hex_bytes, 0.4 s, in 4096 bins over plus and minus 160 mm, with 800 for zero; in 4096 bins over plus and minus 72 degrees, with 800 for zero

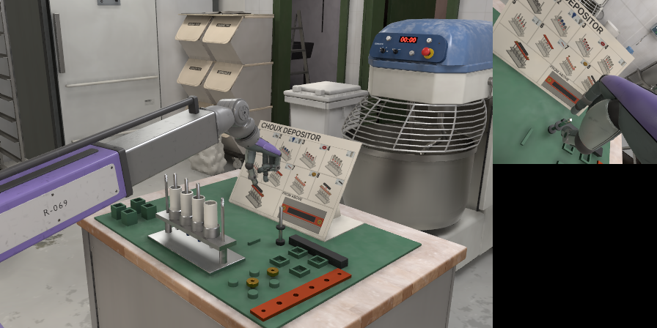R 38 446 1297, 0 100 1, 74 0 67, 9, tips 15 28 122, 15 67 123, 6 36 87, -9 31 78, -18 32 70. Base. Camera 1550, 0 30 95, 100 0 0

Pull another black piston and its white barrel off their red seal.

9E449165F800800800E81800800800800800800800800800800800800800800800800800800
